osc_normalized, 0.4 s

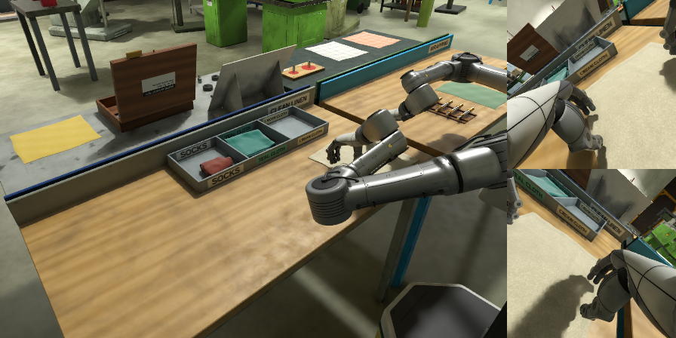R 530 -54 39, 2 0 -100, 100 1 2, 50, tips 13 18 134, 25 84 135, 7 84 135, -11 84 132. L 526 172 38, 2 0 -100, -100 -2 -2, 50, tips 13 -18 134, 25 -84 135, 6 -84 135, -12 -84 131. Base. Camera -64 1094 755, 62 -53 -58, -65 -76 -1

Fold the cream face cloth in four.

[0.000, 0.001, -0.003, 0.000, 0.000, 0.000, 0.04, 0.000, 0.000, 0.000, 0.000, 0.000, 0.000, 0.000, 0.000, 0.000, 0.000, 0.000, 0.000, 0.001, -0.010, 0.000, 0.000, 0.000, 0.000, 0.04, 0.000, 0.000, 0.000, 0.000, 0.000, 0.000, 0.000, 0.000, 0.000, 0.000, 0.000, 0.000, 0.000, 0.000, 0.000]
